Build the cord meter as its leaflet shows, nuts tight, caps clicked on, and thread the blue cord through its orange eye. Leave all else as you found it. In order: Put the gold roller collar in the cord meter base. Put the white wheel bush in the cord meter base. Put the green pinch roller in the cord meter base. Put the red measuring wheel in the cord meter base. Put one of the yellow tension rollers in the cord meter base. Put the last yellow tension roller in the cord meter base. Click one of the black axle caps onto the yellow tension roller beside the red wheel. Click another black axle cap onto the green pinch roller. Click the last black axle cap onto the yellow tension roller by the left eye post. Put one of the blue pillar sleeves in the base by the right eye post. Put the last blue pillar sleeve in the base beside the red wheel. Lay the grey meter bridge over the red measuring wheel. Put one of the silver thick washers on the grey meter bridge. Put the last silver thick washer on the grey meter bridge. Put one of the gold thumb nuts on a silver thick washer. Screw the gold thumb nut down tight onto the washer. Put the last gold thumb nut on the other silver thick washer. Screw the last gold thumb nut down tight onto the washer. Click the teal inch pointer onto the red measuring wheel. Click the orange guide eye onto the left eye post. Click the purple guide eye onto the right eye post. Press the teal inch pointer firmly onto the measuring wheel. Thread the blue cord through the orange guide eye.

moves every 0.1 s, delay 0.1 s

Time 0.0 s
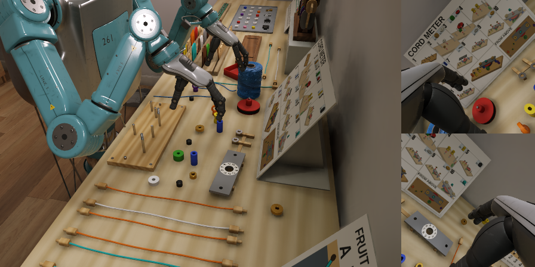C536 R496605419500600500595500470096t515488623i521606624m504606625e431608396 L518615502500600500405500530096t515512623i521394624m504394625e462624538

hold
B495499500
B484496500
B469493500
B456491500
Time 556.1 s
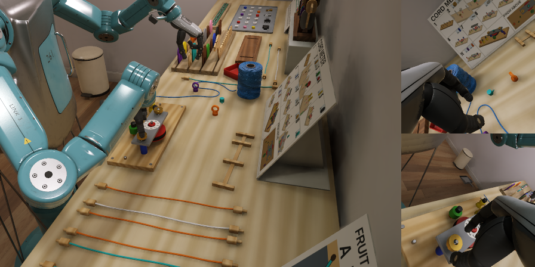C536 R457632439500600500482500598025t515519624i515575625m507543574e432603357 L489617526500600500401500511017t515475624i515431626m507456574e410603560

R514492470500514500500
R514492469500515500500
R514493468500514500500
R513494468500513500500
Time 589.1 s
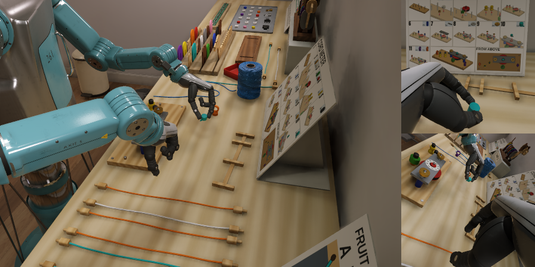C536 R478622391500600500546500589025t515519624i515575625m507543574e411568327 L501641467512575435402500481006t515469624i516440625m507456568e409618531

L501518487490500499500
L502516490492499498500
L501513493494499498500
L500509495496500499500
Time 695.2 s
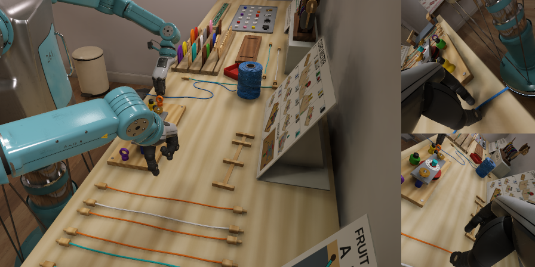C536 R478622391500600500546500589025t515519624i515575625m507543574e411567327 L460656529500600500522500598004t515467625i516439626m507456574e408582577

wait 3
L500501500
L500502500
Lt500498500i500502500
L500502500t500494500i500506500
hold
Lt500494500i501507500
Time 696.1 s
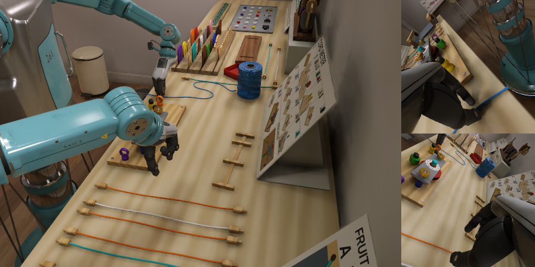C536 R478622391500600500546500589025t515519624i515575625m507543574e411567327 L460657529500600500522500598001t515465625i516441626m507456574e408582576

L500502501t500495499i501507499
Lt501491497i502512496m500501499
L500501501t501484494i503518493m500500497
Lt502481492i504520491m500500497
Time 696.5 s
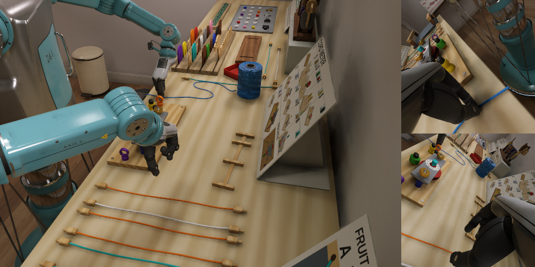C536 R478622391500600500546500589025t515519624i515575625m507543574e411568327 L460657529500600500522500598000t515459624i516447626m507456574e409582576

Lm500500497
Lm500500497
Lm500500497
L499501500m500500497
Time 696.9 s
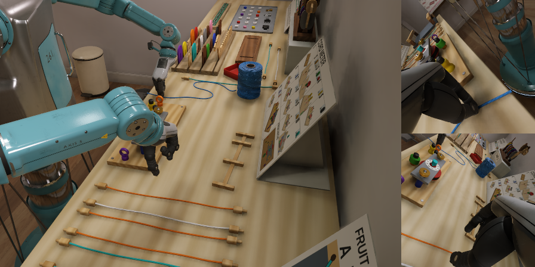C536 R478622391500600500546500589025t515519624i515575625m507543574e411567327 L460657529500600500522500598000t515456623i517450625m507456570e408582576

L498501501m500500497
L497500501m500500497
L495501501m500500497
L494501502m500500497
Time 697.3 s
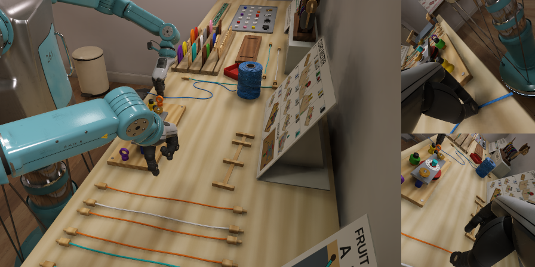C536 R478622391500600500546500589025t515519624i515575625m507543574e411567327 L459657529500600500522500598000t514456623i517450625m507456566e408582577

L493501502m500499498
L492501502
L492500502m500499499
L492501502
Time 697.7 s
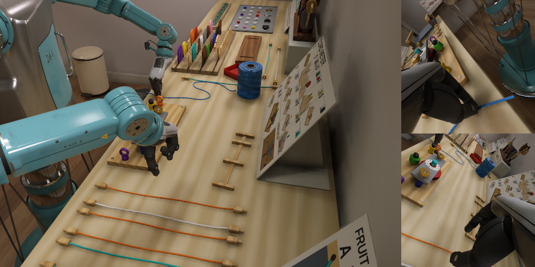C536 R478622391500600500546500589025t515519624i515575625m507543574e411567327 L456657530500600500522500598000t514456623i517450625m507455563e406582578

L492501502
L492501502
L492501502
L492500502
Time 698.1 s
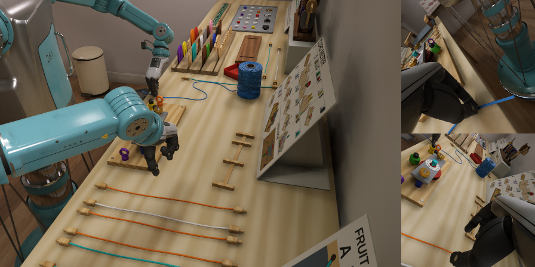C536 R478622391500600500546500589025t515519624i515575625m507543574e411567327 L453657531500600500522500598000t514456623i517450625m507455563e403581580

L492501502
L492501502
L492500502
L493501501
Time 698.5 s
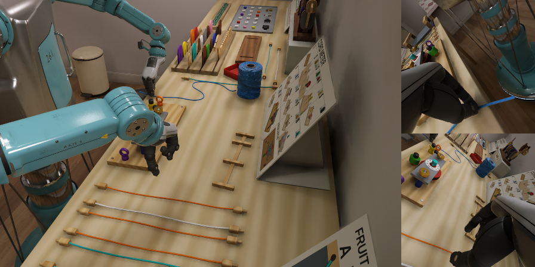C536 R478622391500600500546500589025t515519624i515575625m507543574e411568327 L450657531500600500522500598000t514456623i517450625m507455563e400581582

L494501501
L495500501
L496501501
hold
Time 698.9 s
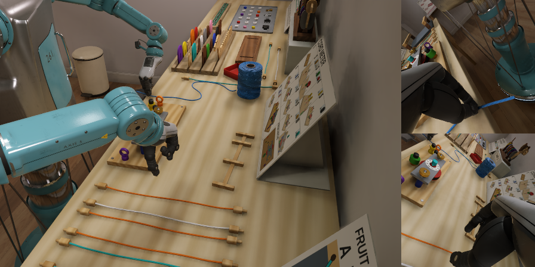C536 R478622391500600500546500589025t515519624i515575625m507543574e411568327 L447657532500600500522500598000t514456623i517450625m507455563e398580583

hold
hold
L500499500
Lt503487495i503514494m500501502
L500498501t502499499i501502498m500501505
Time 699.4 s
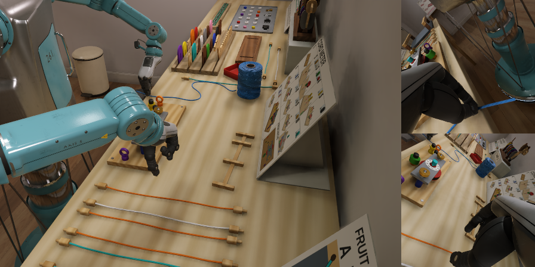C536 R478622391500600500546500589025t515519624i515575625m507543574e411567327 L447657532500600500522500598000t514456623i517450625m507455563e398580583

L500497501t501511501i499490500m500501510
L498496501t500514501i496486501m500501509
L496497501i498489501
L494499501i498495500
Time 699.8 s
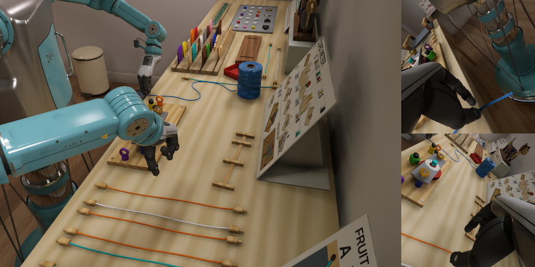C536 R478622391500600500546500589025t515519624i515575625m507543574e411567327 L446655532500600500522500598003t515466624i517440626m507457573e397579584

L492500501
L491500502
L491500502
L495500501
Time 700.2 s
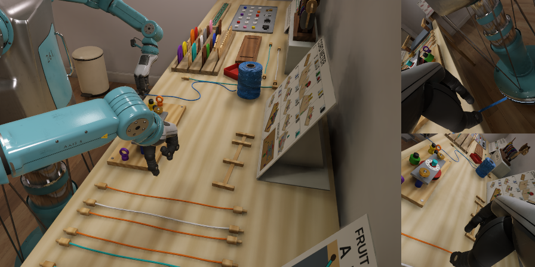C536 R478622391500600500546500589025t515519624i515575625m507543574e411567327 L443655533500600500522500598008t515470624i516437625m507457574e394579585

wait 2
Lt500499500
L500500501500501500500
L500501501500502500500t500498500i500502500
L500502502500504500500t500496499i500503499
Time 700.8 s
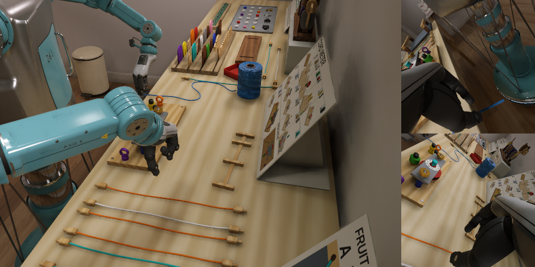C536 R478622391500600500546500589025t515519624i515575625m507543574e411567327 L442655533500600500522500597007t515469624i516437625m507457574e393578585

L500503502500505500500t500499500i500501500
L501504502500505500500t500496499i500503499
L501504501500505500500t501490497i501509497m500500497
L500504501t500501501i500500501m500500501
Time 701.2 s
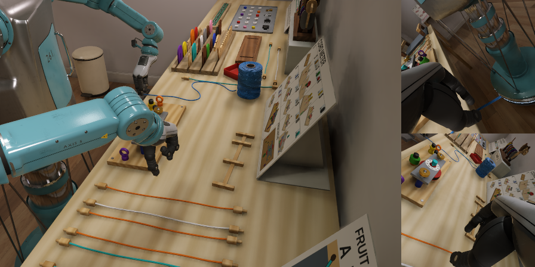C536 R478622391500600500546500589025t515519624i515575625m507543574e411567327 L442656534500600500528500596004t515467624i516439625m507457574e395579585

L500505500t501500500i500499500m500500501
L500504500t500506502i499495502
L500503500
L500503500
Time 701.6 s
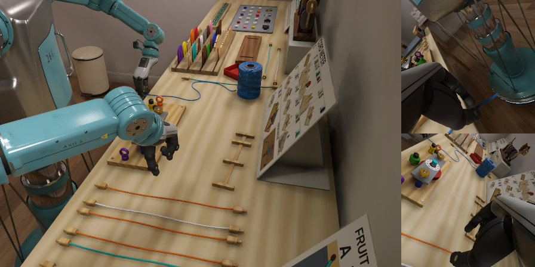C536 R478622391500600500546500589025t515519624i515575625m507543574e411567327 L442658534500600500531500595001t516465624i516441624m507457574e396580584

hold
hold
hold
L500499500
L500498501
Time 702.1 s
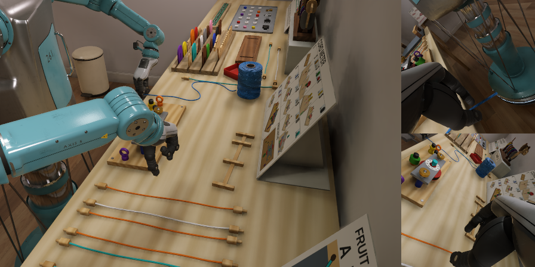C536 R478622391500600500546500589025t515519624i515575625m507543574e411567327 L442659534500600500531500595004t515467625i515439626m507457574e396581584

hold
hold
Lt500496500i501503500
Lt500494500i501505500
Lt500494500i501505500
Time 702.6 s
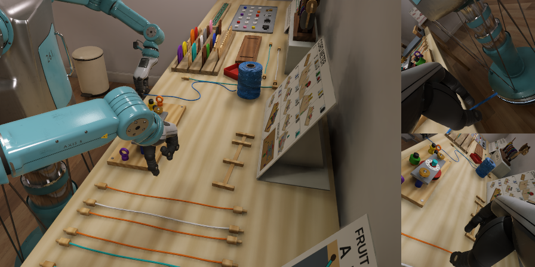C536 R478622391500600500546500589025t515519624i515575625m507543574e411567327 L442658534500600500531500595003t515467625i516440626m507457574e396580584

Lt499494500i500506500
Lt499495500i500505500
Lt500493500i501506499
Lt500493499i501508498
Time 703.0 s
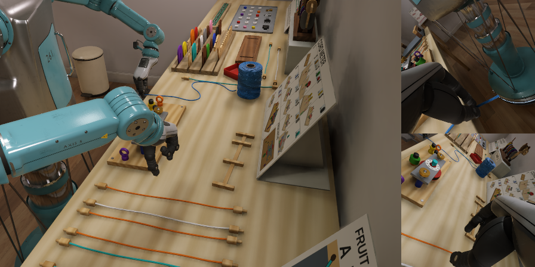C536 R478622391500600500546500589025t515519624i515575625m507543574e411567327 L442658534500600500531500595000t515461625i516445626m507457574e396580584

Li500505499
Lt501492497i502509497m500500499
Lt501488496i502512496m500500497
hold
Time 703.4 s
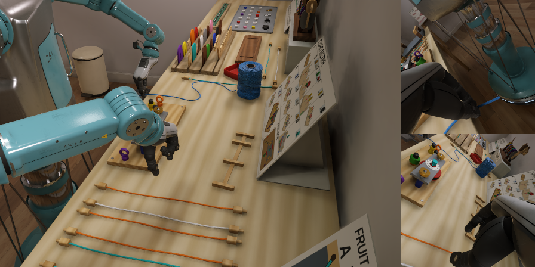C536 R478622391500600500546500589025t515519624i515575625m507543574e411567327 L442658534500600500531500595000t515461626i516447626m507457574e396580584

Lm500500497
Lt501486496i502511497m500500497
Lm500500497
L500498500m500500497
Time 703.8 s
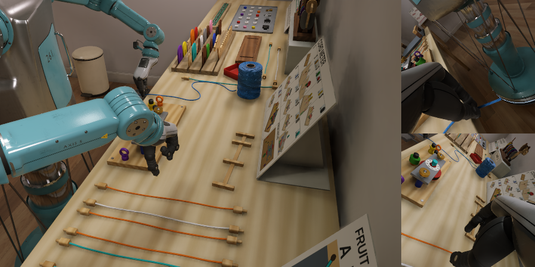C536 R478622391500600500546500589025t515519624i515575625m507543574e411567327 L442658534500600500531500595000t515461626i517447626m507457569e396580584

L500497500m500500497
L500495500m500500497
L500494500m500500497
L501492500
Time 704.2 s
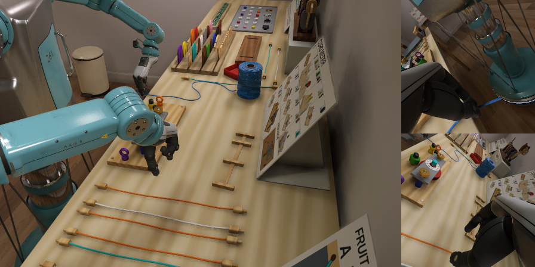C536 R478622391500600500546500589025t515519624i515575625m507543574e411567327 L442657534500600500531500595000t515460626i517446626m507457566e395580584

L501491500m500499498
L501490500
L502491500m500499499
L502492499
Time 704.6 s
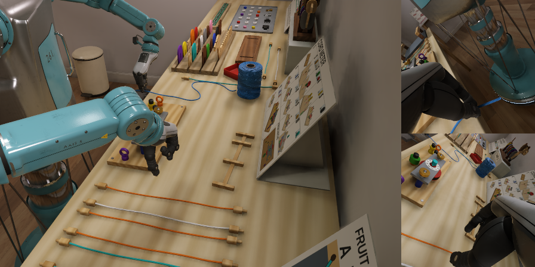C536 R478622391500600500546500589025t515519624i515575625m507543574e411567327 L442653534500600500531500595000t515460626i517446626m507456563e395578585

L502494499
hold
L501499500
hold
hold
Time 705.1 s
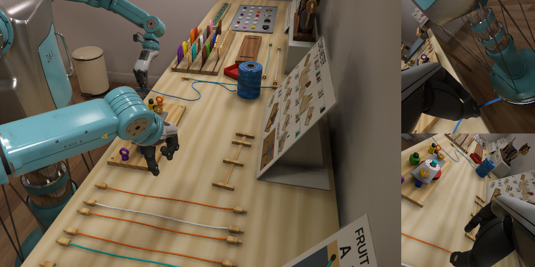C536 R478622391500600500546500589025t515519624i515575625m507543574e411567327 L443651534500600500531500595000t515460626i517446626m507455563e395578585

L501499500500498500500
L503499501500495501500
L504499502500492501500
L505499502500490502500
L506498502500488502500
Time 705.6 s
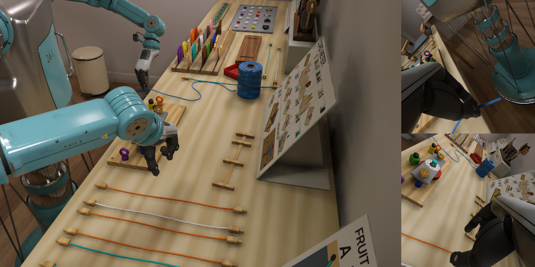C536 R478622391500600500546500589025t515519624i515575625m507543574e411567327 L444651534499600500524500597000t515460626i517446626m507455563e395577585

L506498502500487502500
L506497503500487502500e497494503
L506497503500486502500
L507497502500486502500
